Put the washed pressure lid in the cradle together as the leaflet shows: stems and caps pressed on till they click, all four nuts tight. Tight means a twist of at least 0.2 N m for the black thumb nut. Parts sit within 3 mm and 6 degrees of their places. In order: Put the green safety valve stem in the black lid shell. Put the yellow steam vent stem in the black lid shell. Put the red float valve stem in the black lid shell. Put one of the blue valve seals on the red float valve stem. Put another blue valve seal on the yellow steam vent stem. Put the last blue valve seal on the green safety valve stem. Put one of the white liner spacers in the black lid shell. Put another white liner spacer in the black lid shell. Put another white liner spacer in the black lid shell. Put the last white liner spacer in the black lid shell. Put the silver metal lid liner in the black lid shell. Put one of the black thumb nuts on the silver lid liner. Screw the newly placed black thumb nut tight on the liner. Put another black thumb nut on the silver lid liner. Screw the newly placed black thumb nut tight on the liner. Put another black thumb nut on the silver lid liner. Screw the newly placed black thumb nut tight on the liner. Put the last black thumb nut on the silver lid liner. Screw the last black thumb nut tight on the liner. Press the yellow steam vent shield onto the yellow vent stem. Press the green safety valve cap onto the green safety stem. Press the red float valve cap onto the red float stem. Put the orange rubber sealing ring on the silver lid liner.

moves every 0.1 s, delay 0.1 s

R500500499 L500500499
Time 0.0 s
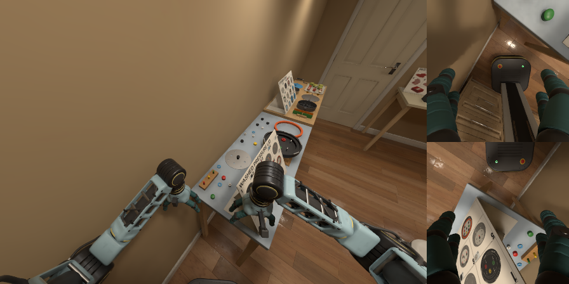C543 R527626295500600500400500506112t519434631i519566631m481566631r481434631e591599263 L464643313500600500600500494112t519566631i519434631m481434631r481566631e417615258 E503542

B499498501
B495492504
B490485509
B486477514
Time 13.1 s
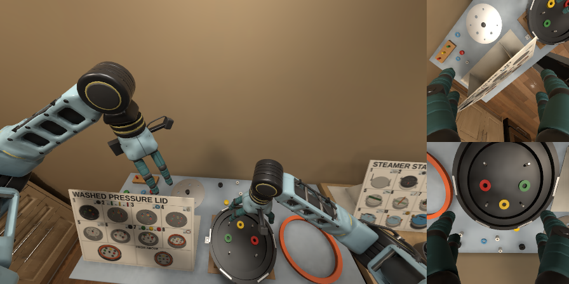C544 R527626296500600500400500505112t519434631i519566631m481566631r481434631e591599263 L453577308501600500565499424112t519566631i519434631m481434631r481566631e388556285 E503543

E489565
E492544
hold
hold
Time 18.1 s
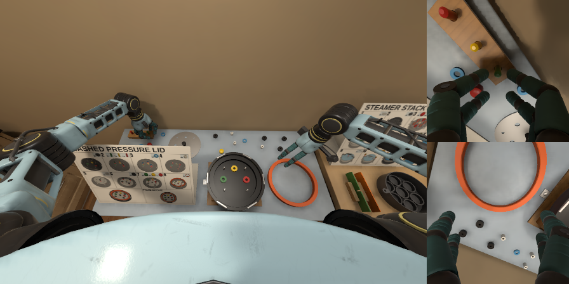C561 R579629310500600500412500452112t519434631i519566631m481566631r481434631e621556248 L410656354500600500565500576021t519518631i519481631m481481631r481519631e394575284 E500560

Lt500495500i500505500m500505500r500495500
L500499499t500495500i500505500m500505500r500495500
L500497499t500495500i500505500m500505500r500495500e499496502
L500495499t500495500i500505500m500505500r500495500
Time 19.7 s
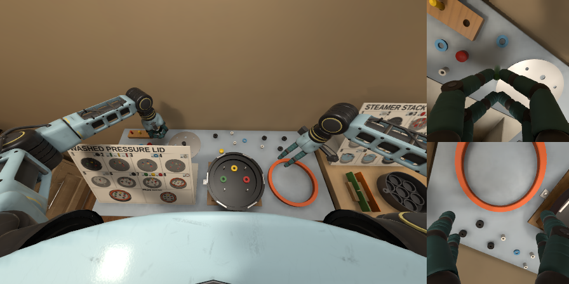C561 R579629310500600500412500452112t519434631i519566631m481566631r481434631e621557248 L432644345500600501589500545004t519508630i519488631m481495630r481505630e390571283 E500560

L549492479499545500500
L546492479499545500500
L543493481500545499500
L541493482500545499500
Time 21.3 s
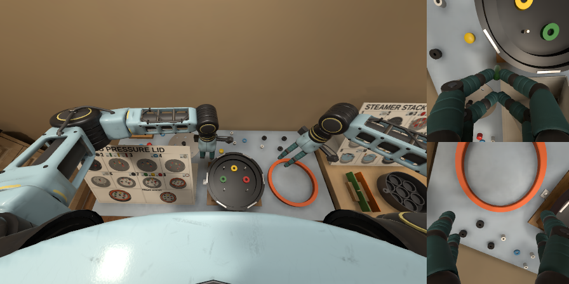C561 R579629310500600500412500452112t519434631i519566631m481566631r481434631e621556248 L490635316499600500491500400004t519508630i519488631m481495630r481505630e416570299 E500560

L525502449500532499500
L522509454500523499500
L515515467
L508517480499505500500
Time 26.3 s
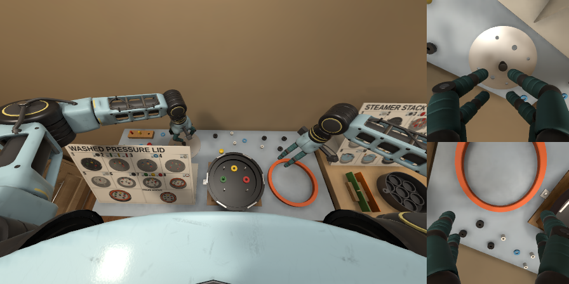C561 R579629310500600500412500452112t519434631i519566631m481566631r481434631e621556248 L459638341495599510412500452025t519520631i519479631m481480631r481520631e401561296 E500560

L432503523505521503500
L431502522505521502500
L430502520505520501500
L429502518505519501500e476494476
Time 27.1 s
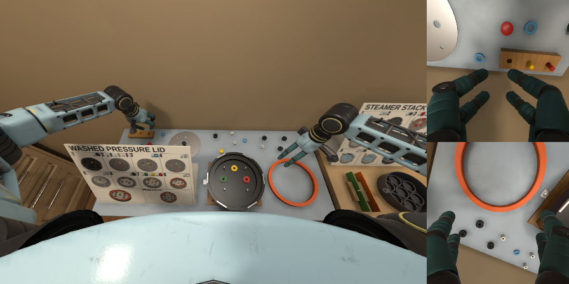C561 R579629310500600500412500452112t519434631i519566631m481566631r481434631e621556248 L411640357500598522400501496025t519520631i519479631m481480631r481520631e383557280 E500560

L457513512
L473515507
L488511503
L496505501
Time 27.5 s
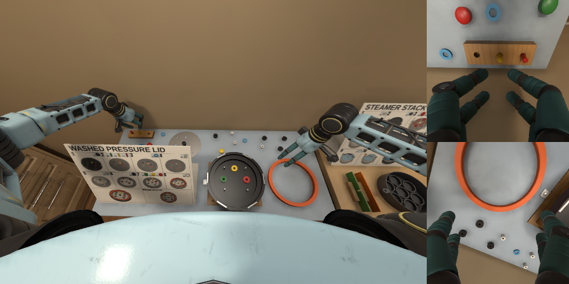C561 R579629310500600500412500452112t519434631i519566631m481566631r481434631e621556248 L397644361501597523400500502025t519520631i519479631m481480631r481520631e382559279 E500560

hold
hold
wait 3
L502499498
hold
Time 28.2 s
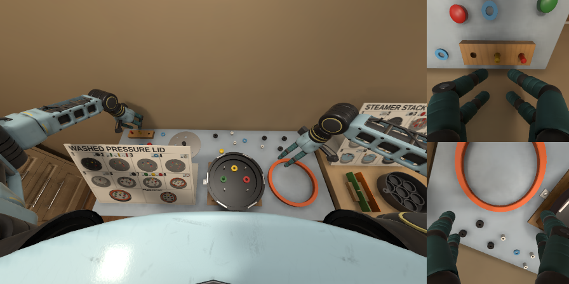C561 R579629310500600500412500452112t519434631i519566631m481566631r481434631e621556248 L396645361500597524400500502025t519520631i519479631m481480631r481520631e383560279 E500560

hold
hold
L500506499500501500500
L500513500500502500500
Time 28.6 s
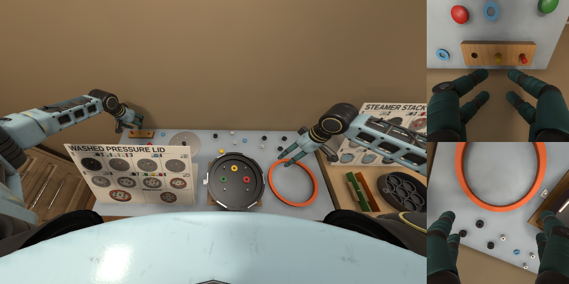C561 R579629310500600500412500452112t519434631i519566631m481566631r481434631e621556248 L396645361500597524400500502025t519520631i519479631m481480631r481520631e383560279 E500560

L500520501
L500522501500502500500
L500520500
L500514500t500496500i500504500m500504500r500495500
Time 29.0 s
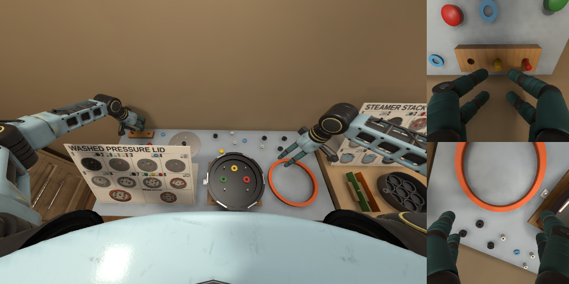C561 R579629310500600500412500452112t519434631i519566631m481566631r481434631e621556248 L396652361501597523400500505025t519520631i519479631m481480631r481520631e385563281 E500560

L499508500500499500500
L500503499500498500500t500496500i500504500m500505500
L500501499t500496500i500504500m500505500r500495500
Lt500496500i500504500m500504500r500495500
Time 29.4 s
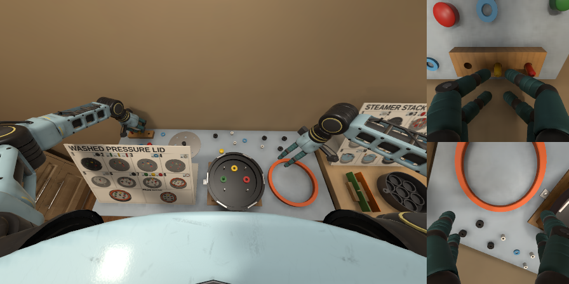C561 R579629310500600500412500452112t519434631i519566631m481566631r481434631e621556248 L396655362501597523400500503017t519516631i519483631m481484631r481516631e387565282 E500560

L499498499t500496500i500504500m500504500
L499495499t500496500i500504500m500505500r500495500
L499491498t500496500i500504500r500495500
L500489498t500496500i500504500m500505500r500495500
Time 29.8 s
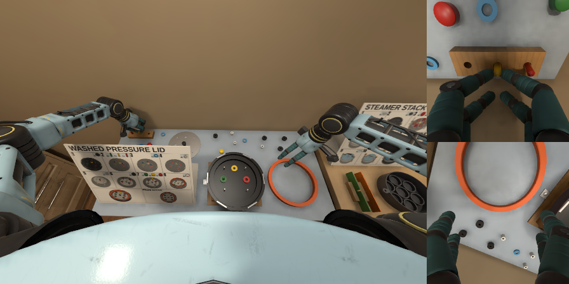C561 R579629310500600500412500452112t519434631i519566631m481566631r481434631e621556248 L396655362501597523400500503009t519512631i519487631m481489631r481511631e387565282 E500560

L500485498t500501500i500499500m500505500r500495500e496490499
L502483498m500505500
L510480496t500495498i500507497m500505497r500495497
L523480493t500488496i500517494m500513493r500487493
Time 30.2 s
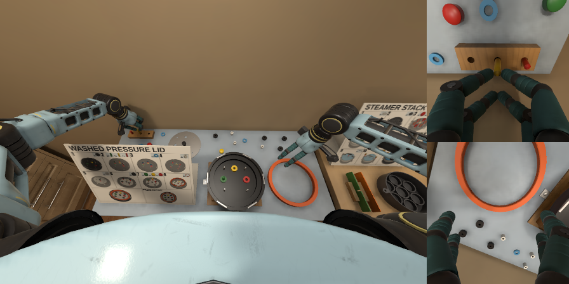C561 R579629310500600500412500452112t519434631i519566631m481566631r481434631e621556248 L396650361501597523400500503009t519512631i519487631m481493632r481507632e385562281 E500560

L540481487t500484492i500524488m500520487r500479487
L556485482t500484492i500524487m500521487r500478487
L566488479i500524487
L572492477t500486493m500520488e508498510
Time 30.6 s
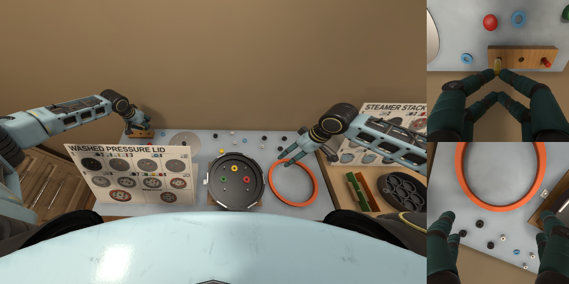C561 R579629310500600500412500452112t519434631i519566631m481566631r481434631e621556248 L408644358500597524400500503003t519508630i519489631m481495630r481505630e383558280 E500560

L574493477e512499514
L574493477e517500519
L573492476e521503521
L572490476t500488495i500521490m500517491r500482490e525503523
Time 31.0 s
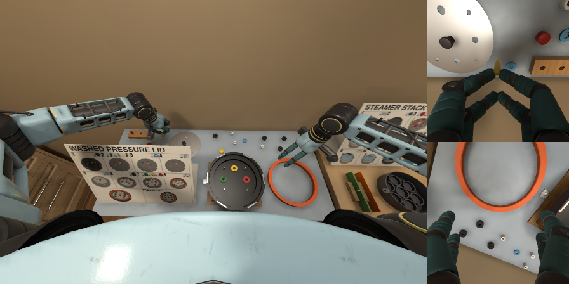C561 R579629310500600500412500452112t519434631i519566631m481566631r481434631e621557248 L433642350500597524400500503003t519508630i519489631m481495630r481505630e386558284 E500560

L572490476t500490495i500517491m500519489r500480488e530504525
L572491476t500489495i500518490m500520488r500479487e536505527
L484502503500500500500t500500502i500501502m500501501r500499501e494500495
L459504511
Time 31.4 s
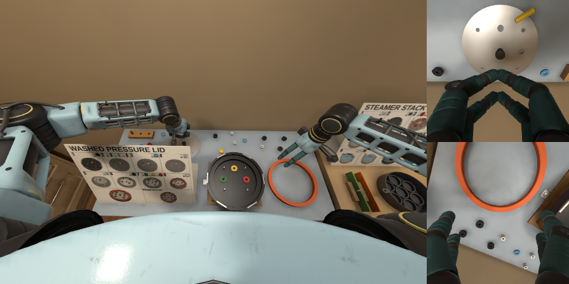C561 R579629310500600500412500452112t519434631i519566631m481566631r481434631e621556248 L460638341500597523400499503000t519505629i519494629m481495630r481505630e396559292 E500560

Lt500499502
Lt500495498i500508496m500509496r500490496
Lt500488494i500518490m500519490r500481490
L500497500t500488493i500519489m500520489r500480489
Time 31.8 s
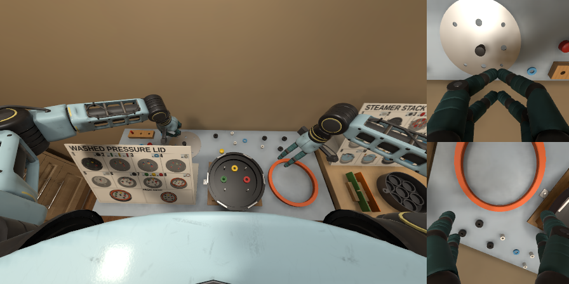C561 R579629310500600500412501452112t519434631i519566631m481566631r481434631e622556248 L449640345500597523400500503000t519505631i519493631m481494631r481506632e392559289 E500560

L497491498t500497497i500509494m500510494r500491494
L492483496500497500500t500509500i500494499m500494499r500506499
L485476494499487500500t500515501i500486501m500486500r500515500
L481472493498475500500i500486501m500486500
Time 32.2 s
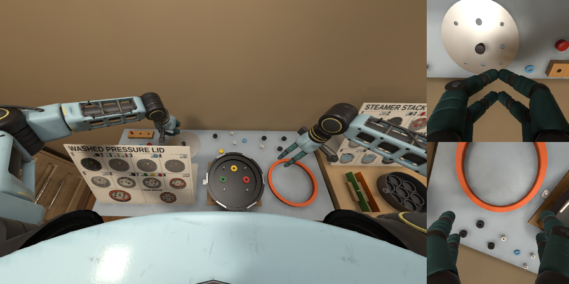C561 R579629310500600500412500452112t519434631i519566631m481566631r481434631e620556248 L446636344500597523400499501001t519510630i519492630m481492630r481508630e389558287 E500560

L480472492497465499500i500490501m500490501
L481471491497459499500t500503500
L481473490497455499500r500502500e496491497
L481474490497454499500e496491497
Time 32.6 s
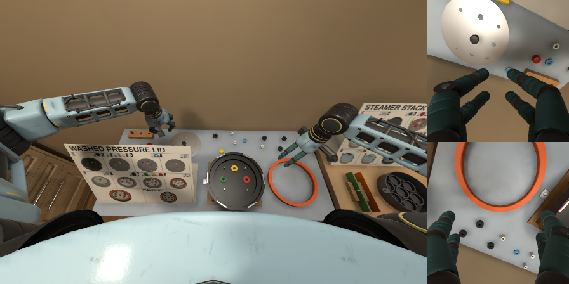C561 R579629310500600500412500452112t519434631i519566631m481566631r481434631e621556248 L440626342492598519408500461024t519520631i519480631m481480631r481520631e386555285 E500560

L481475489497454498500e495489496
L481475488497454498500e495492495
L482476487497454497500e494492494
L483476487498454497500
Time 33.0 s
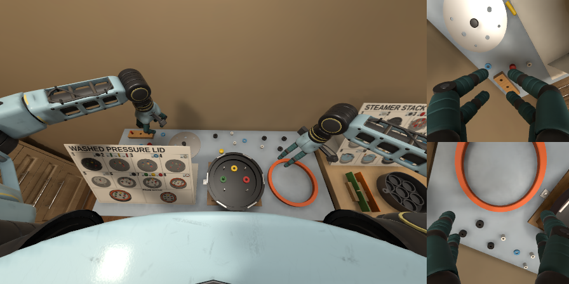C561 R579629310500600500412500452112t519434631i519566631m481566631r481434631e621557248 L433618339487599510442500418025t519521631i519480631m481480631r481520631e384552283 E500560

L485477487498454497500
L487476487499455497500
L488478487499455497500
L488478487500455497500
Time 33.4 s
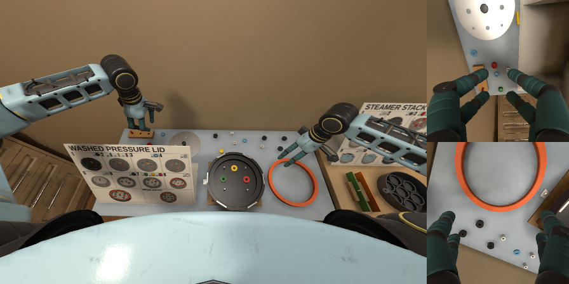C561 R579629310500600500412500452112t519434631i519566631m481566631r481434631e621556248 L429610335488599502487500401025t519521631i519480631m481480631r481520631e381549280 E500560

L488478487500455497500
L489477487501455497500
L491476487501455497500
L492474487502455497500e493492486
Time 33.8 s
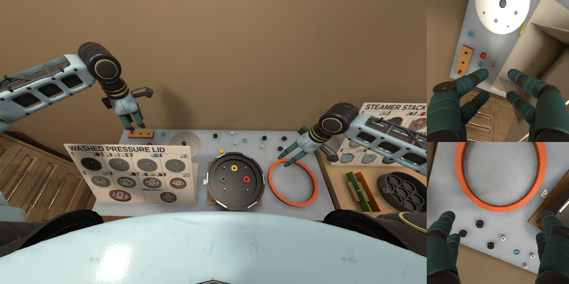C561 R579629310500600500412500452112t519434631i519566631m481566631r481434631e621556248 L425602331492600497540500409025t519521631i519480631m481480631r481520631e378548275 E500560

L492474487502455497500e492491484
L491474487502455498500
L491473488502455498500
L491471489503456498500
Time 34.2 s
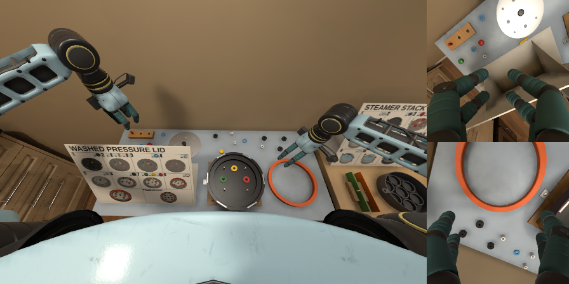C561 R579629310500600500412500452112t519434631i519566631m481566631r481434631e621557248 L422593326498600497586500449025t519521631i519480631m481480631r481520631e375545269 E500560

L491470489503460499500
L490473489502467500500
L490480491501479500500
L490487493
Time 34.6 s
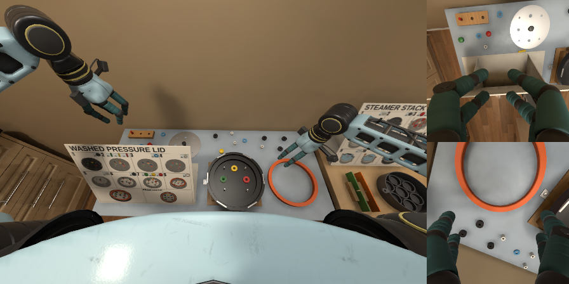C561 R579629310500600500412500452112t519434631i519566631m481566631r481434631e621557248 L418583323500600500600500492025t519521631i519480631m481480631r481520631e372544264 E500560

L493493495
hold
hold
hold
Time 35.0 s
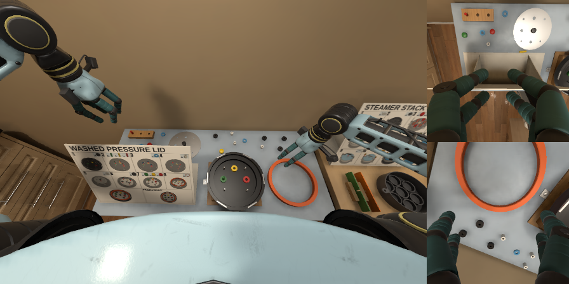C561 R579629310500600500412500452112t519434631i519566631m481566631r481434631e621557248 L416581321500600500600500497025t519521631i519480631m481480631r481520631e371543262 E500560

hold
L500500499t500504501i500496501m500496501r500504501
Lt500516503i500484503m500483503r500516503
Lt500532503i500468503m500468503r500532503
Lt500535499i500461499m500461499r500539499
Lt500529497i500469497m500469497r500531497
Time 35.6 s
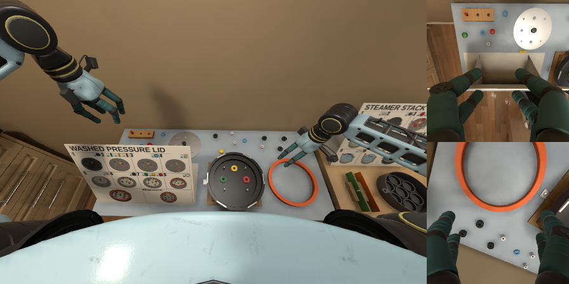C561 R579629310500600500412500452112t519434631i519566631m481566631r481434631e621557248 L416581322500600500600500497056t519538635i519465634m481465634r481535634e371543262 E500560

Lm500482496r500518496
hold
Lt500501499
Lt500498500i500501500m500501500r500499500
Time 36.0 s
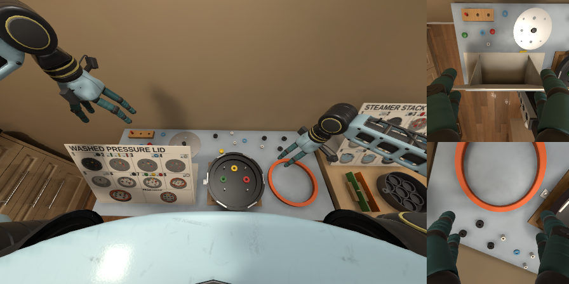C561 R579629310500600500412500452112t519434631i519566631m481566631r481434631e621557248 L416581322500600500600500497112t519566632i519435632m481435632r481565631e371543262 E500560

L502501502500502500500t500488500i500511500m500512500r500488500
L505503506499505500500
L508506510499514500500t500490499i500510499m500511499r500489499
L511508512500523499500t500490499i500509499m500510499r500490499
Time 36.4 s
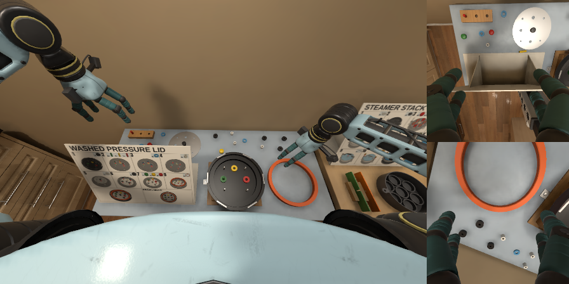C561 R579629310500600500412500452112t519434631i519566631m481566631r481434631e621557248 L417581323500600500600500495097t519556632i519443632m481443632r481557632e372543263 E500560

L514509513500533499500t500489498i500510499m500511498r500489497
L516508512500540499500t500488491i500511494m500512491r500488491e509499518
L516508511500544499500t500485485i500512488m500515486r500484485e508498516
L516508510501546499500t500485484i500517483m500516484r500484484
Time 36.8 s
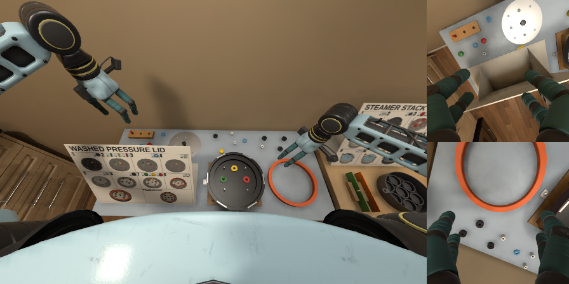C561 R579629310500600500412500452112t519434631i519566631m481566631r481434631e621557248 L422584328501600498589499454067t519540626i519457628m481459627r481541626e375544269 E500560

L515510508500546499500t500489488i500514485m500512487r500488487
L514510507500546498500t500491492i500511489m500509490r500491491
L512510505500546498500t500492496i500508493m500508494r500492495
L511510504500546498500t500492498i500508496m500508497r500491497
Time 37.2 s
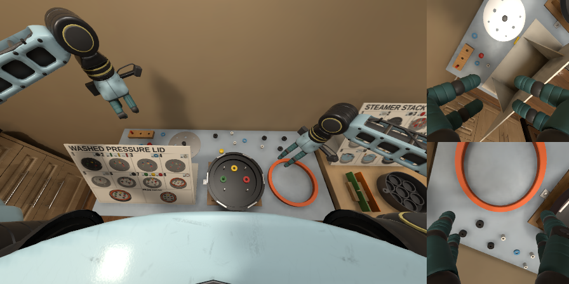C561 R579629310500600500412500452112t519434631i519566631m481566631r481434631e621556248 L427588331501600497551497414035t519525610i519473612m481474611r481526611e377544274 E500560

L509511502500546498500i500508498m500503499r500498499
L509512500500546498500i500505499m500505499r500496499
L507513499500546498500t500498499i500502499r500497499e504503505
L506513498500546497500t500499500i500501500m500501500r500499500e503502504
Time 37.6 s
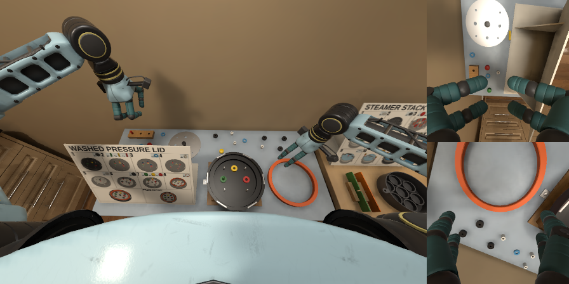C561 R579629310500600500412500452112t519434631i519566631m481566631r481434631e621556248 L431592332502600496498496400021t519518609i519481609m481480609r481520609e379546277 E500560

L505513497499546497500i500501500m500501500r500499500e502502503
L504513497499546497500t500501500
L503513497499546498500
L501513498499546498500
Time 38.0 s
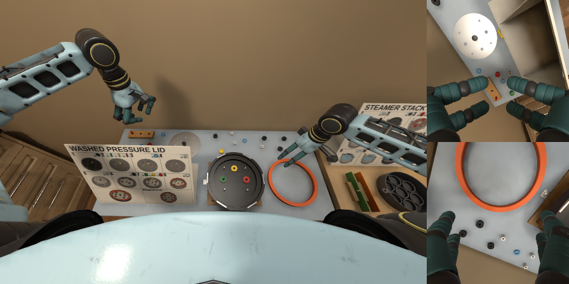C561 R579629310500600500412500452112t519434631i519566631m481566631r481434631e621557248 L433597331502600494445496417020t519518609i519482609m481482609r481518609e380547278 E500560

L501512498499546497500
L500513498499546497500
L500513498499546497500
L499513498500546497500e503502504
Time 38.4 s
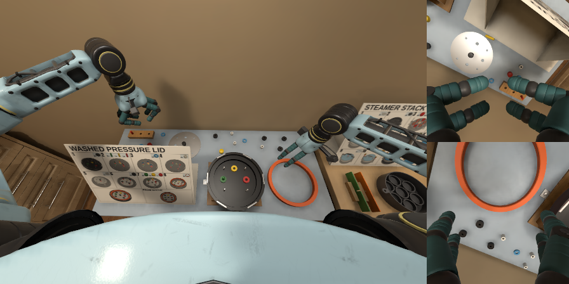C561 R579629310500600500412500452112t519434631i519566631m481566631r481434631e621557248 L433602331501600492409498459021t519518609i519482609m481482609r481518609e380549279 E500560

L499514498500546497500e502503502
L499515499500546497500e502504502
L498516500499546498500e504504505
L498516501499546498500e504504505
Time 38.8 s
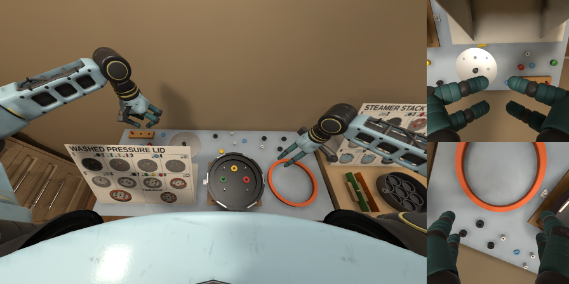C561 R579629310500600500412500452112t519434631i519566631m481566631r481434631e621557248 L433606331500600491400501506021t519518609i519482609m481482609r481518609e381551279 E500560

L499516502499546497500e504504505
L500516503500546497500
L500518503500546497500
L501519503500546497500
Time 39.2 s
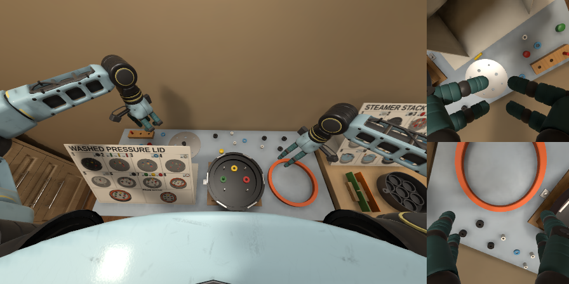C561 R579629310500600500412500452112t519434631i519566631m481566631r481434631e621556248 L433612332498599490419504558021t519518609i519482609m481482609r481518609e382551281 E500560

L502520503500546497500
L504522504500546497500
L507530502500540497500
L510540500500531498500e510511509
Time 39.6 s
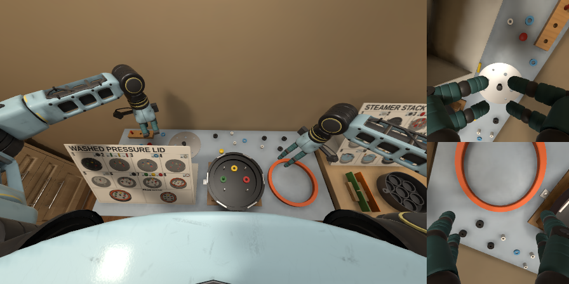C561 R579629310500600500412500452112t519434631i519566631m481566631r481434631e621556248 L434620334496599491469508595021t519518609i519482609m481482609r481518609e384554282 E500560

L514552493500519499500
L517561486500509499500
L518562482
L515557481500500499500
